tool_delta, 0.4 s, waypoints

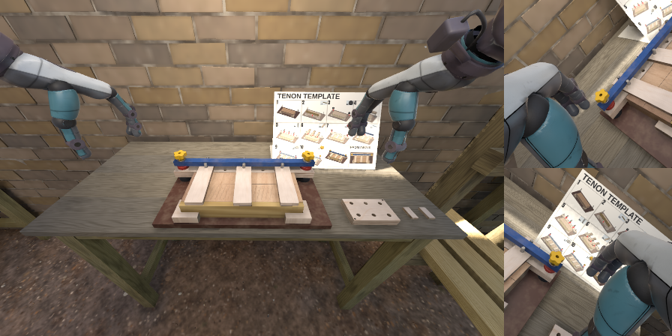R 271 178 344, 0 100 0, -8 0 100, 96, tips 21 0 153, 30 116 155, 6 117 154. L -325 177 350, 0 100 0, -41 0 -91, 92, tips 21 -2 153, 30 -114 155, 6 -114 155. Camera 422, 0 60 80, 100 0 0

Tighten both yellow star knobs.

R498498500501500498523t500486498i500512499m500513500 L499503500500500498527t501516498i500487499m500484499
